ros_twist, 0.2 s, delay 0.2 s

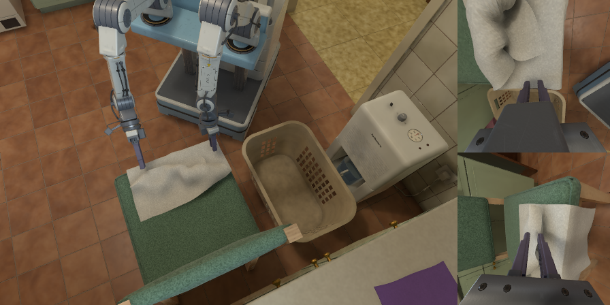R 843 5 551, 62 49 -61, -48 -37 -79, 16. L 661 220 537, 16 17 -97, -69 -69 -23, 16. Camera 1167 431 1606, -42 -12 -90, -36 93 4

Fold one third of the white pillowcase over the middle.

right_twist: {linear: {x: 0.027, y: -0.010, z: -0.033}, angular: {x: -0.09, y: 0.13, z: -0.13}}
right_gripper: {position: 0.016}
left_twist: {linear: {x: 0.015, y: -0.018, z: -0.035}, angular: {x: -0.30, y: 0.31, z: 0.01}}
left_gripper: {position: 0.016}
